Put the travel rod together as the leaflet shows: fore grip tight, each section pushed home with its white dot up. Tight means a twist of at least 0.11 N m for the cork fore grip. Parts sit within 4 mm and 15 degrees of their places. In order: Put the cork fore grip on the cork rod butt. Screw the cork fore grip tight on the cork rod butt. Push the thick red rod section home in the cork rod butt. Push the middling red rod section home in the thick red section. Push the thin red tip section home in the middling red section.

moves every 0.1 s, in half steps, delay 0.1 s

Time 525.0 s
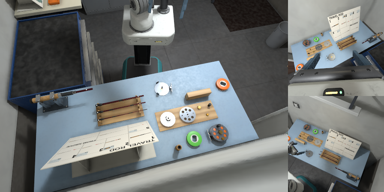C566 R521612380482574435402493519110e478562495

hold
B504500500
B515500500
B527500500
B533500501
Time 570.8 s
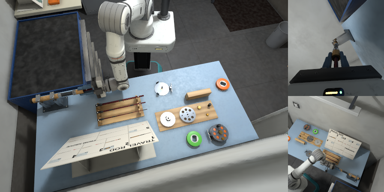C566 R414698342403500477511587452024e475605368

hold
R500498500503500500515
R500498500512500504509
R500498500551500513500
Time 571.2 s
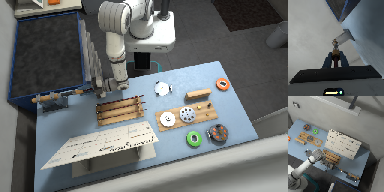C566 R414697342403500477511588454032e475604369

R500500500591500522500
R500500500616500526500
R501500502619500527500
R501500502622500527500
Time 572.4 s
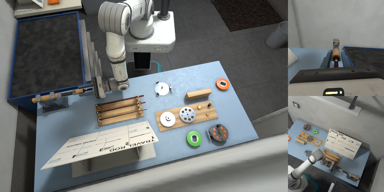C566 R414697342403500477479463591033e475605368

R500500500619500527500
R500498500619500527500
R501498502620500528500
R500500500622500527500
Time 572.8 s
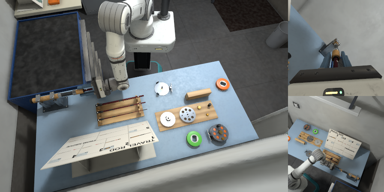C566 R414697342403500477492406533033e475605369

R500500500613502526500
R500500500575502516500
R501500502532500507500
hold
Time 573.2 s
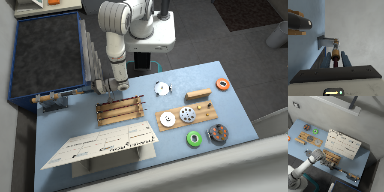C566 R414697342403500477504402479033e475605369

hold
hold
R500498500486500498481
R500498500468500493500
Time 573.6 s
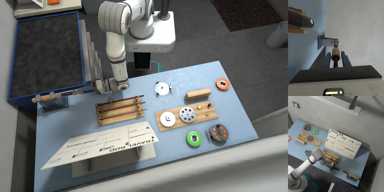C566 R414697342403500477504402482033e475605369

R500500500436500486500
R499500498410500480500
R499498498394500477500
R499498498391498476500
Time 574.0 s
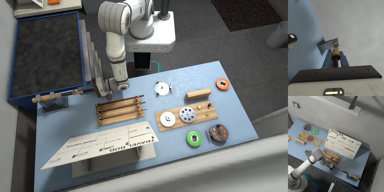C566 R414698342403500477491407536024e475605368

R499496498391498476500
R499496498391500476500
R499496498391500476500
R499496498391498476500
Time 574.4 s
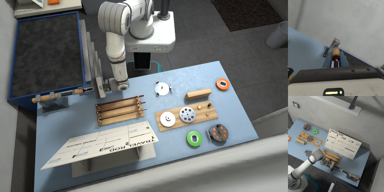C566 R414698342403500478479459589024e475605368

R500496500391498476500
R500496500391498476500
R500496500391498476500
R500496500391498476500
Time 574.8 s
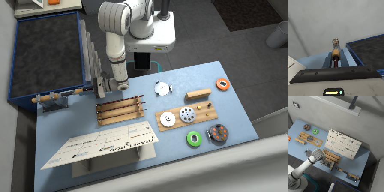C566 R414698342403500478479534592024e475605368

R500496500391498476500
R498496501396498477500
R498496501431498485500
hold
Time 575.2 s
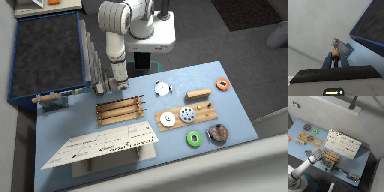C566 R414697342403500477488585552025e475604369

hold
R500500497497500500500
hold
hold
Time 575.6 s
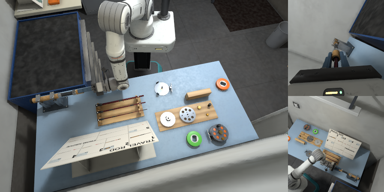C566 R414697342403500478489587549024e475604369

R500500500500500500500
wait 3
R500500500500500500514
R500500500500500500509
hold
hold
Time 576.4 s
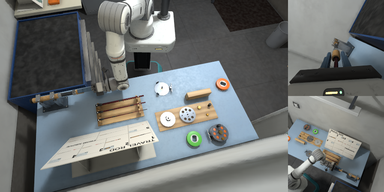C566 R414697342403500478489587549038e475604369

hold
hold
R503500500503500500500
R507498500507500503500
R516498501515500504500
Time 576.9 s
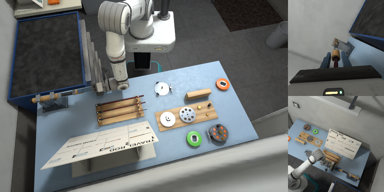C566 R415697342403500478489585551033e475604369

R527500503523500506500
R540500509537500508500
R552500512548498510500
R562498513557498509500
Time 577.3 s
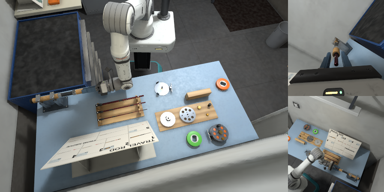C566 R422697344403500477484570569033e481604368

R571496507561496504500
R576494501560492495500
R579494494555488484500
R575494485549486468500
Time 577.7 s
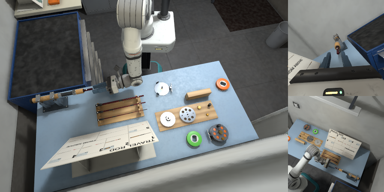C566 R437697344404513474480538591033e494596371

R569500474541484454500
R561504465534484444500
R551512462530484442500
R540516460525484446500
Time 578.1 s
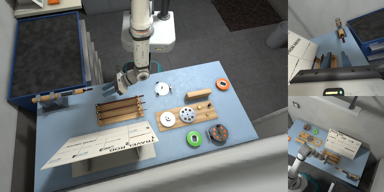C566 R449698338418550473480520596033e498580387

R529518465520488455500
R519518472514490464500
R512514479509494474500
R505510487506496484500
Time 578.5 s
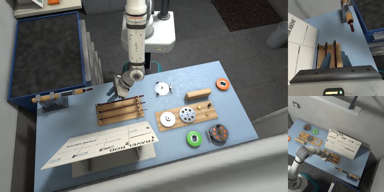C566 R454701332436572474478515596033e494576392

hold
hold
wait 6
R496502498500500500485
R492506499
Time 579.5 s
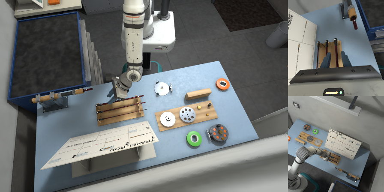C566 R454702331439575475477514596033e493576392

R485514496
R481518494
R477522492
R477524492
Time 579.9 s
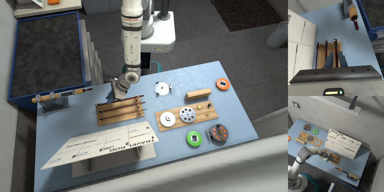C566 R451705330439575475477514596018e491578389

R478524493
R483518493
R488512496
R493508497
